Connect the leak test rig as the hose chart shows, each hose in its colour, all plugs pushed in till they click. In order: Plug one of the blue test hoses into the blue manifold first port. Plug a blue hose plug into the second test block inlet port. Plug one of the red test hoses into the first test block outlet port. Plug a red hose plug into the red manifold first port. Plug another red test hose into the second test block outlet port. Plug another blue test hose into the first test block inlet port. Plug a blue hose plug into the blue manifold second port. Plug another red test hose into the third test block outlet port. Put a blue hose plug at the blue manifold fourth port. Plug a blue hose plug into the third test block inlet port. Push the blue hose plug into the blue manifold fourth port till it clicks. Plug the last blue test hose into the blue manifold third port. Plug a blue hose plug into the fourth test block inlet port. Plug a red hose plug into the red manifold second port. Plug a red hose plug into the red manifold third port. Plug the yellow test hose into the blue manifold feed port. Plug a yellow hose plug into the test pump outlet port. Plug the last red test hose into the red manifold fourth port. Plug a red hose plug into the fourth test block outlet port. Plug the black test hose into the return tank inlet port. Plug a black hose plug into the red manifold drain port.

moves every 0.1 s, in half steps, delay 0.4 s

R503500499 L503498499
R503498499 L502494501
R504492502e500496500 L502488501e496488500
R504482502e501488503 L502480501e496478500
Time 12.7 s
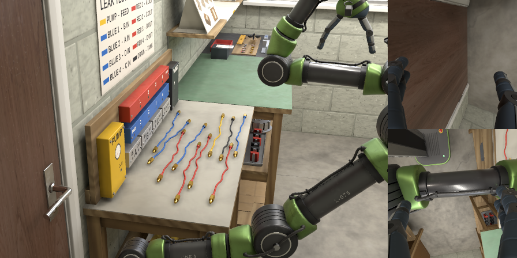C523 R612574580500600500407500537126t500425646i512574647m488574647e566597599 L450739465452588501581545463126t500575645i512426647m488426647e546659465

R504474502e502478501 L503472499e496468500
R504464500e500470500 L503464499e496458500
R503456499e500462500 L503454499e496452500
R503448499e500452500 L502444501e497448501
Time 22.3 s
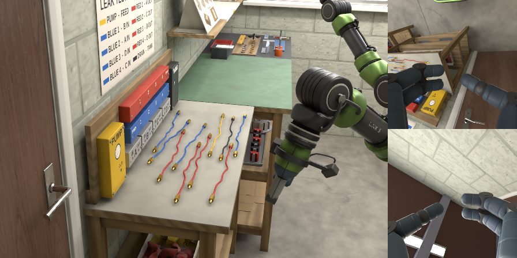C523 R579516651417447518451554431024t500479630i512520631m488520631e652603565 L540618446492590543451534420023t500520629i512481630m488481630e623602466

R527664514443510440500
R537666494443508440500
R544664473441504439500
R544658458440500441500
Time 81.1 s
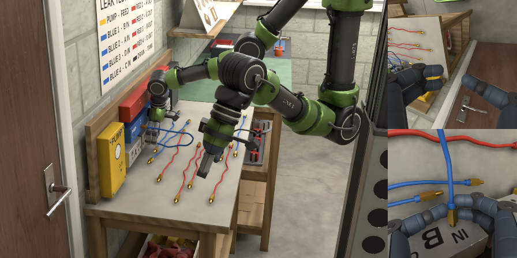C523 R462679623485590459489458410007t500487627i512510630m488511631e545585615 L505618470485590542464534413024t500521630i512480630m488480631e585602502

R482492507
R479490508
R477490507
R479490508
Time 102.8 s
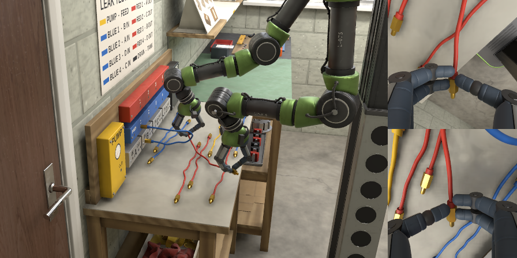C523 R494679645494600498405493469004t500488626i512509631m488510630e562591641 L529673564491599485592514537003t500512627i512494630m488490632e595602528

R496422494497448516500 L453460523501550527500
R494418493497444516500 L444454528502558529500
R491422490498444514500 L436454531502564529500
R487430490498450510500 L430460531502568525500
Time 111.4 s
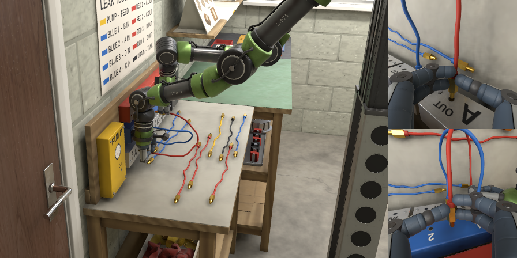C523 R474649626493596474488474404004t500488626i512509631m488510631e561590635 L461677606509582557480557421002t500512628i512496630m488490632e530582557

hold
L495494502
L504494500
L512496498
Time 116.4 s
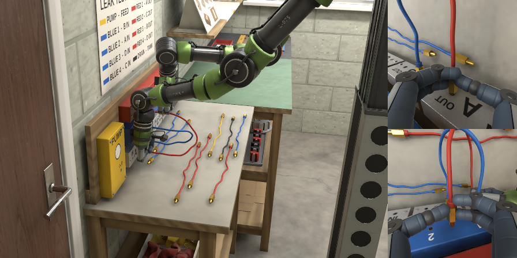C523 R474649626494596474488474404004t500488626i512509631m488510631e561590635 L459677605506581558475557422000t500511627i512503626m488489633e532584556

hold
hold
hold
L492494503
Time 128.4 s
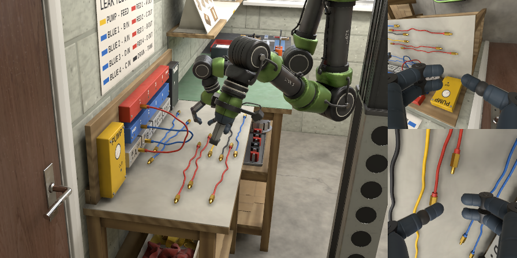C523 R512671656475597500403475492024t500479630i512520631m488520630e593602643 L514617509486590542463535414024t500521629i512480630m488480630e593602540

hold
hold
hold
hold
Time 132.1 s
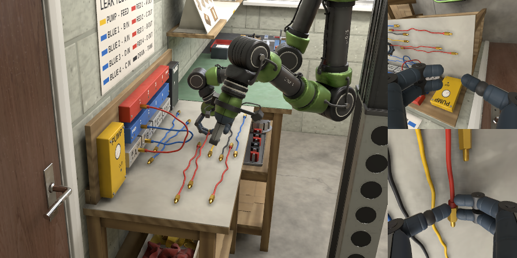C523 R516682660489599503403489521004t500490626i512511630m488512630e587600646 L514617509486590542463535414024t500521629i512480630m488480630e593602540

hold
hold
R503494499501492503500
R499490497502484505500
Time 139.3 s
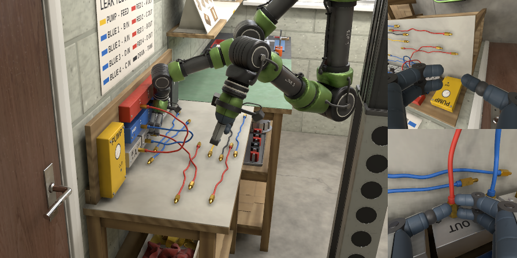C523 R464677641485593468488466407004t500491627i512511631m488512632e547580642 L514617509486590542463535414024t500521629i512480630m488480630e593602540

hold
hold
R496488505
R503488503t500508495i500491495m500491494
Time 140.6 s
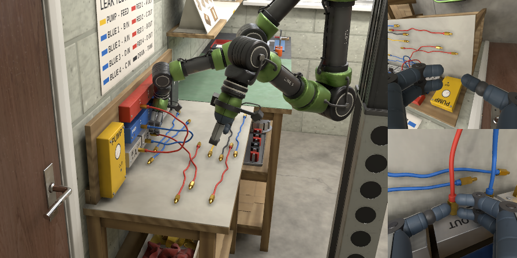C523 R464676641484593468488466407008t500489628i512513631m488514632e550583642 L514617509486590542463535414024t500521629i512480630m488480630e594602540

R504496500
R512486503
R522474505
R529464508
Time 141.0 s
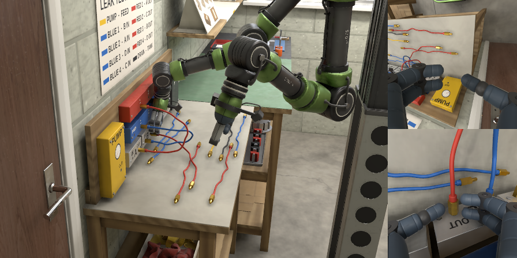C523 R464676642484593468488466407022t500481629i512519630m488520631e550583642 L514618509486590542463535414024t500521629i512480630m488480630e594602540

R533460510
R525470509
hold
hold
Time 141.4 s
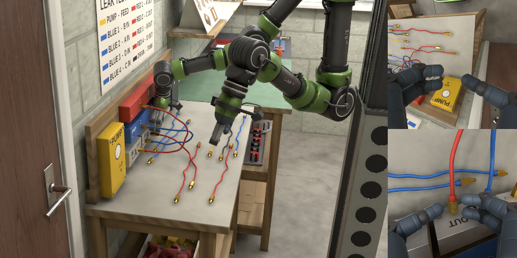C523 R465674642484593468488466407023t500480629i512520630m488520631e553585642 L514618509486590542463535414024t500521629i512480630m488480630e594602540

hold
hold
hold
R491512496499504497500
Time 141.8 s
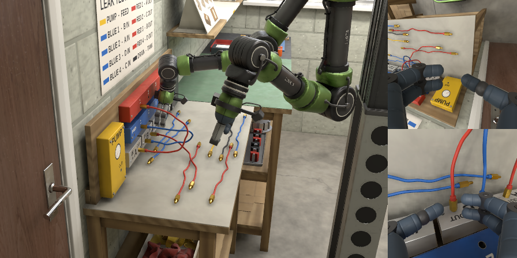C523 R469669643484593468488466407023t500480629i512520630m488520631e560590643 L514617509486590542463535414024t500521629i512480630m488480630e594602540

R482526492499508493500
R479534489499510493500
R483534488499508493500
R491530490500506496500
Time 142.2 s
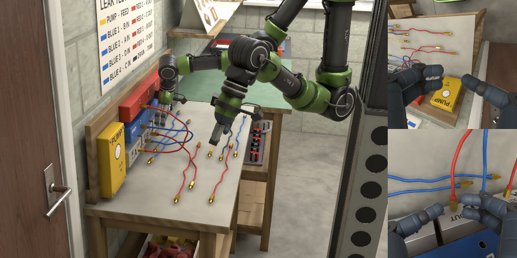C523 R469669643484593468488466407023t500480629i512520630m488520631e560590643 L514618509486590542463535414024t500521629i512480630m488480630e594602540

R497522492
R502512496
R502500501500500500500
hold
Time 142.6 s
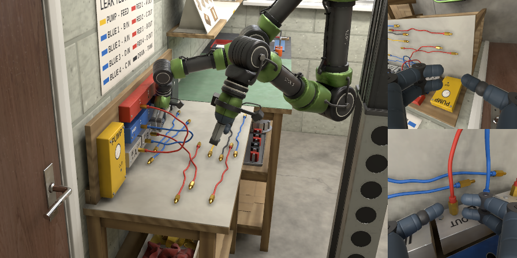C523 R466674642486594468482466408023t500479629i512520630m488520631e551584642 L514618509486590542463535414024t500521629i512480630m488480630e594602540

hold
hold
hold
R504496500499502502500t500505500i500495500m500494499
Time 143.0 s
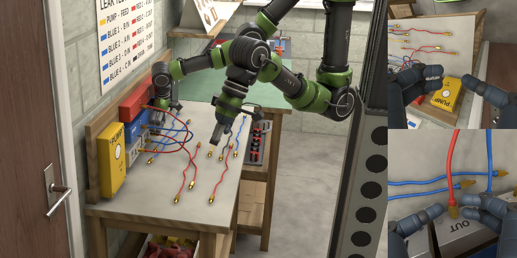C523 R466676641487594468481466408023t500479629i512520630m488520631e549582642 L514617509486590542463535414024t500521629i512480630m488480630e594602540

R503496499500502504500t500499500i500500501m500500499
Rt500499500i500501500
Ri500502500
hold
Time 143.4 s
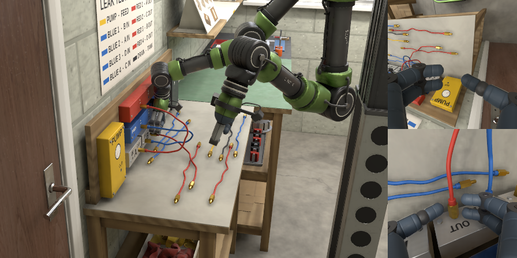C523 R465676641487594468481466408023t500479629i512520630m488520631e549582642 L514617509486590542463535414024t500521629i512480630m488480630e594602540

R504496502
R514484504
R524470506
R531460509
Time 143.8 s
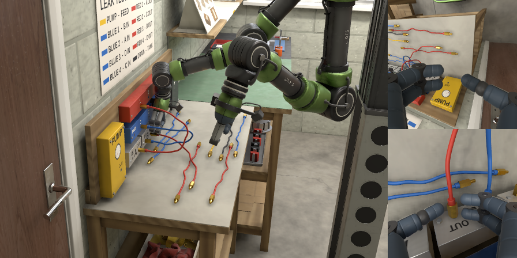C523 R465676641485594468481466408023t500479629i512519631m488520630e550583642 L514617509486590542463535414024t500521629i512480630m488480630e594602540

R533460510
R524472506
hold
R504494502
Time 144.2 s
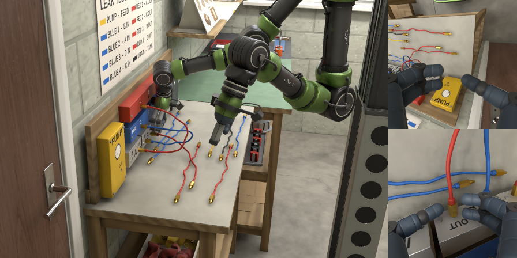C523 R467673641485594468481466408023t500479629i512520631m488520630e554586642 L514618509486590542463535414024t500521629i512480630m488480630e594602540

hold
hold
hold
hold
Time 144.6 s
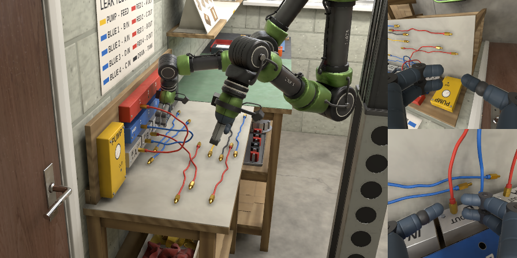C523 R471668642485594468481466408023t500479629i512520631m488520630e560590642 L514617509486590542463535414024t500521629i512480630m488480630e594602540

hold
R504500502
R504500502
hold
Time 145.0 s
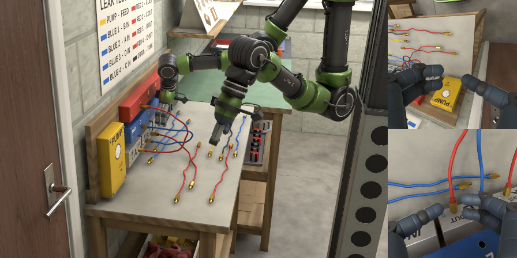C523 R470668642485594468481465408023t500479629i512520631m488520630e560590642 L514618509486590542463535414024t500521629i512480630m488480630e594602540

hold
hold
R494510498
R487524494501500498500
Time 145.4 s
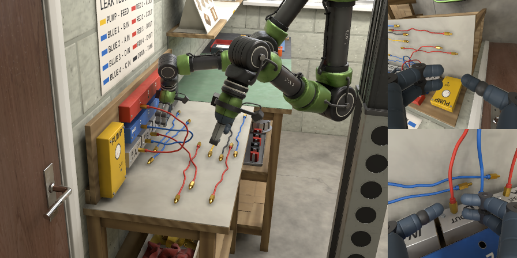C523 R471668643485594468481465408023t500479629i512520631m488520630e560590642 L514617509486590542463535414024t500521629i512480630m488480630e594602540

R479532493499500497500
R477534492
R482528492
R489522491
R496518494
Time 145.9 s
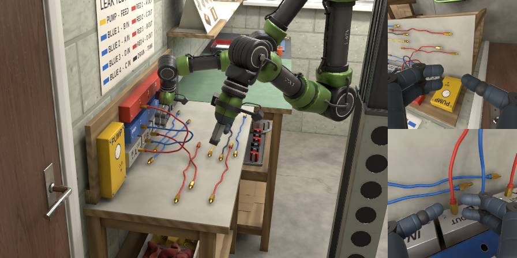C523 R470670642485594468481466408023t500479629i512520631m488520630e558589642 L514617509486590542463535414024t500521629i512480630m488480630e594602540

R500514496
R503510499
hold
hold
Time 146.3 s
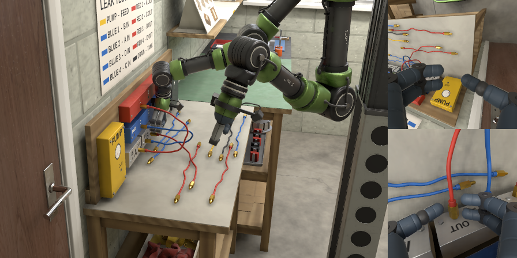C523 R466676641486594467480465408023t500479629i512520631m488520630e550583642 L514618509486590542463535414024t500521629i512480630m488480630e594602540

hold
Rt500504500i500496500m500496500
Rt500505500i500495500
Ri500495500m500496500
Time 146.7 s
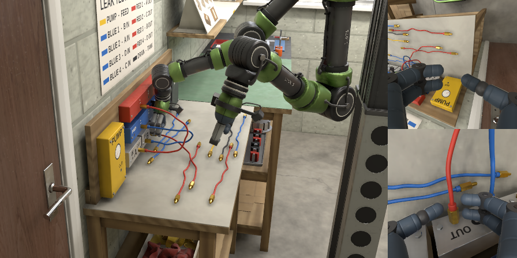C523 R466678640486594468480465408023t500479629i512520631m488520630e548581642 L514617509486590542463535414024t500521629i512480630m488480630e594602540

Rt500505500i500495500m500495500
Rt500505500i500495500
Rt500505500i500495500m500496500
Rt500499500i500495500m500501500
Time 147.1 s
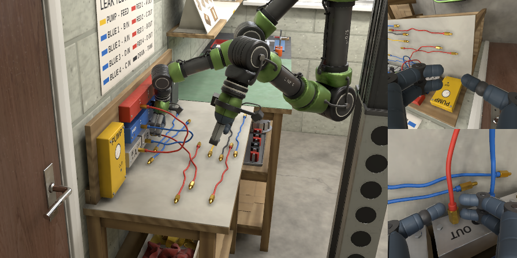C523 R466678640486594468480465408017t500483629i512516631m488517630e548581642 L514617509486590542463535414024t500521629i512480630m488480630e594602540

R502496501i500495500
R500494500501500503500i500494499
R497494501i500494499
R493496501t500503498i500497498m500498499
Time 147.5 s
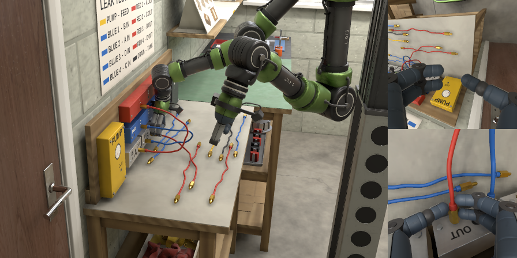C523 R466678640486594468480465408009t500487630i512511631m488515631e548581642 L514617509486590542463535414024t500521629i512480630m488480630e594602540

R489496504t500507496i500495496m500495498
R487496505t500511493i500492494m500492496
R484496506t500514492i500489493m500491496
R482496505t500512493m500491496
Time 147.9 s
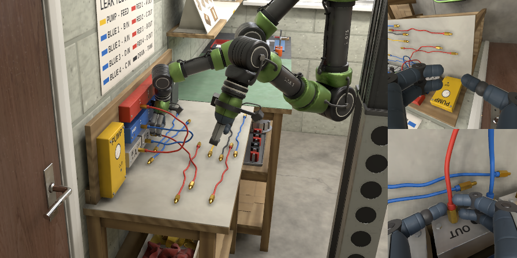C523 R466677640485594468481466408011t500484630i512508632m488516631e549582642 L514617509486590542463535414024t500521629i512480630m488480630e594602540

Ri500488493
R485496504m500490495
hold
hold
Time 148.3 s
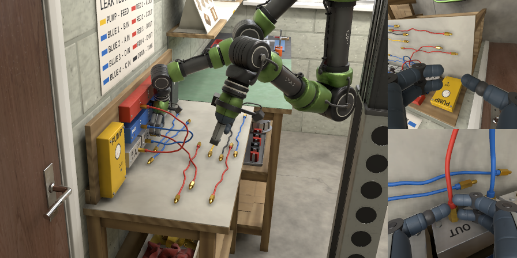C523 R465678640486594468481466408004t500489626i512509631m488513630e546580642 L514617509486590542463535414024t500521629i512480630m488480630e594602540

hold
hold
R495498502
R502498501t500509495
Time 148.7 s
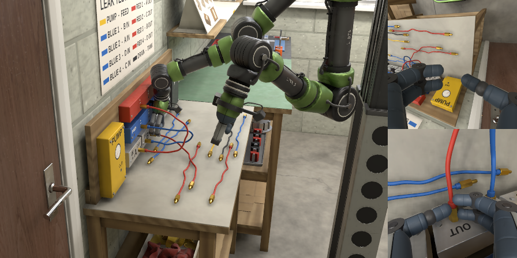C523 R465678640485594468481466408004t500490626i512509632m488513630e544578642 L515617509486590542463534414024t500521629i512480630m488480630e593602540

R504498502t500505498i500493495m500494496
Rt500496502i500503498m500501499
Rt500490503i500509499m500506500
Rt500488504i500510499m500507500
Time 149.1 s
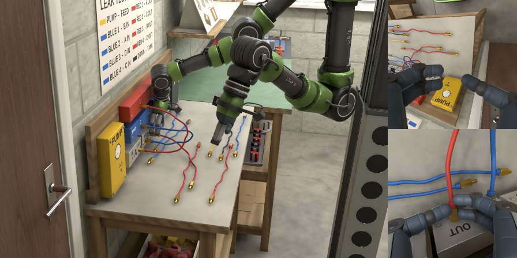C523 R464678640485594468481466408004t500490626i512509632m488513630e544578642 L514617509486590542463534414024t500521629i512480630m488480630e593602540

Rt500489503i500510500
Rt500496501i500505500
Ri500501500
R504498500
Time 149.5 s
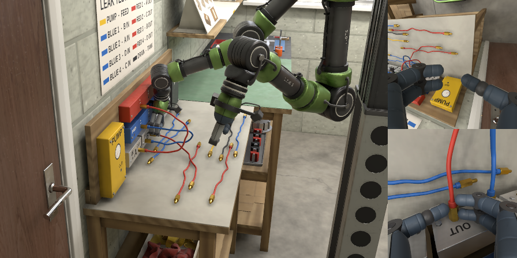C523 R464677641485594468481466408013t500485628i512514630m488516630e547581642 L514617509486590542463535414024t500521629i512480630m488480630e593602540

R508492501t500501500
R515482505
R530466511
R548452519
R570442530501500503500
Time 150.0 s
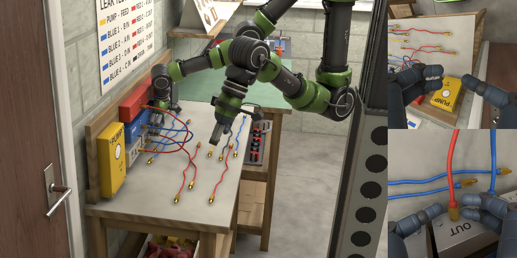C523 R464678641485594468481466408025t500478630i512520630m488520630e547581642 L514617509486590542463535414024t500521629i512480630m488480630e594602540

R588438543500498504500
R601434553501498507500
R608430558501498507500
R612428564501496507500
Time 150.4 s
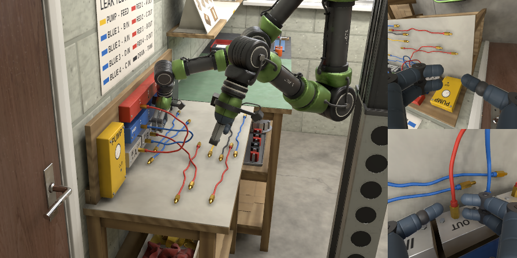C523 R468673642485594468481466408024t500479630i512520630m488520630e556587642 L514618509486590542463535414024t500521629i512480630m488480630e594602540

R616428568501496507500
R617430571501496507500
R617432573
R615432567500496504500
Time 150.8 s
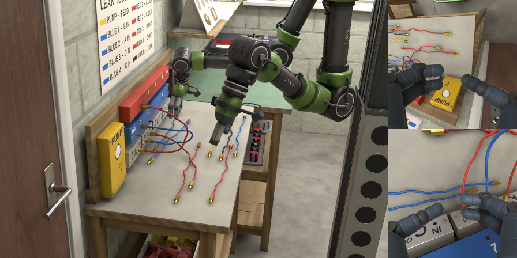C523 R484662650482593469483466408024t500479630i512520630m488520630e577598644 L514617509486590542463535414024t500521629i512480630m488480630e594602540

R614430565501496507500
R613432567501496507500
R613434571501498507500
R614434574501498507500
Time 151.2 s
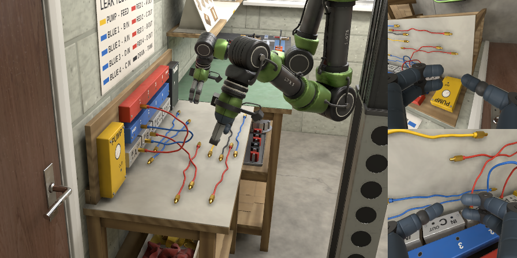C523 R503650662478593469486466407024t500479630i512520630m488520630e597602644 L514617509486590542463535414024t500521629i512480630m488480630e593602540

R617432573501496507500
R616430568501496507500
R613432562502496505500
R602438556502498505500
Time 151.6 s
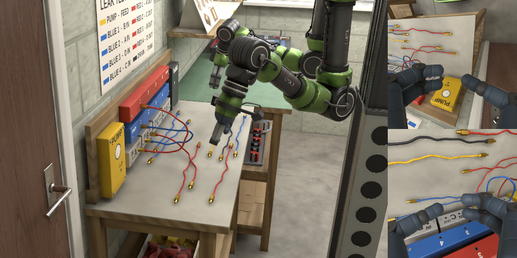C523 R522638674475592469489465407024t500479630i512520630m488520630e610603640 L514617509486590542463535414024t500521629i512480630m488480630e593602540

R591448551502498505500
R570462539
R550474531
R528486516500498500500
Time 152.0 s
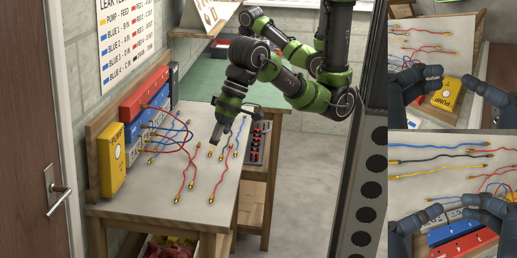C523 R542626686471590468493465407024t500479630i512520630m488520630e616602634 L514617509486590542463535414024t500521629i512480630m488480630e593602540

hold
hold
hold
hold
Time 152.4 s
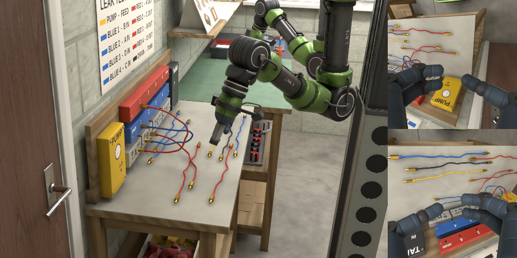C523 R555619693469590469495466406024t500479630i512520630m488520630e615602632 L514617509486590542463535414024t500521629i512480630m488480630e593602540

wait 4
B500497500
B500488500
R502500501 B500476500
B500463501
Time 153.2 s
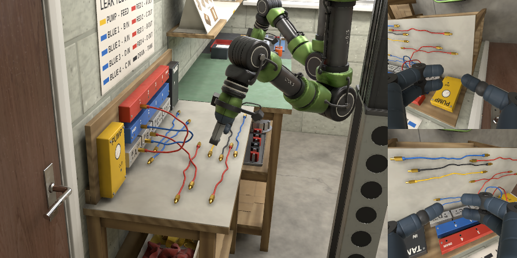C523 R556618695469590469495466406024t500479630i512520630m488520630e614602632 L514617509486590542463534414024t500521629i512480630m488480630e593602540

B500453501
B500446501
B500442501
B500441501
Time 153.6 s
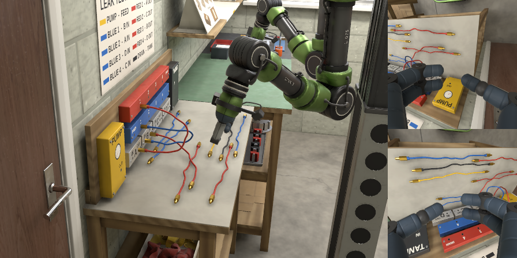C523 R557617699469590469495466406024t500479630i512520630m488520630e615602637 L515618514486589543463535414024t500521629i512480630m488480630e594602545

B500444501
B500450501
B500458500
B500468500
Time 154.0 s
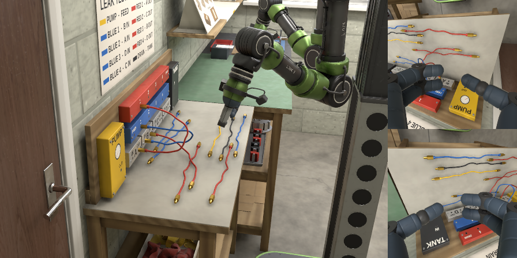C523 R562618725469590468496465406024t500479630i512520630m488520630e620602659 L521617539486590542463534414024t500521629i512480630m488480630e600602567

B500480500
B500492500
hold
hold
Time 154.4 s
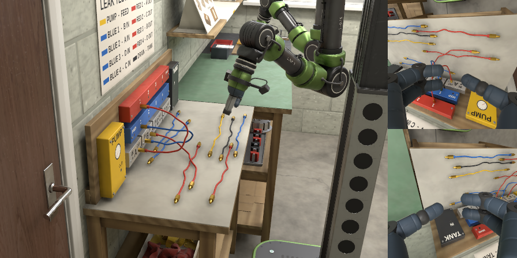C523 R567618745469590468496465406024t500479630i512520630m488520630e625602680 L526617559486590542463534413024t500521629i512480630m488480630e604602588

hold
hold
hold
hold
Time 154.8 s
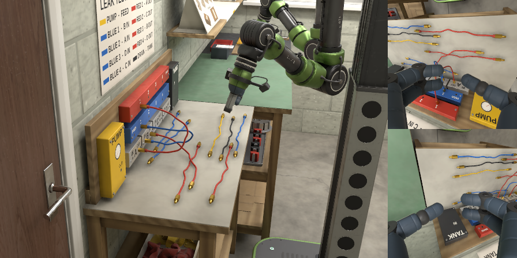C523 R567618747469590468496466406024t500479630i512520630m488520630e626602685 L526617562486590542463534414024t500521629i512480630m488480630e605602593

hold
hold
hold
R494504493
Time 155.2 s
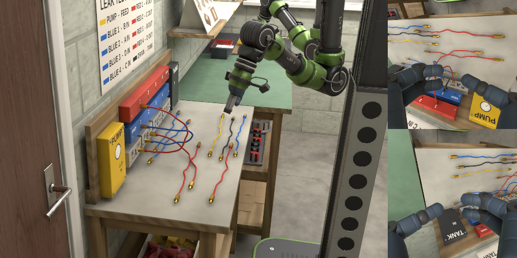C523 R567618747469590468496466406024t500479630i512520630m488520630e626602685 L526617562486590542463534414024t500521629i512480630m488480630e606602593

R484514491500502500500
R463530484500506500500
R442544477501512498500
R420558469503518497500
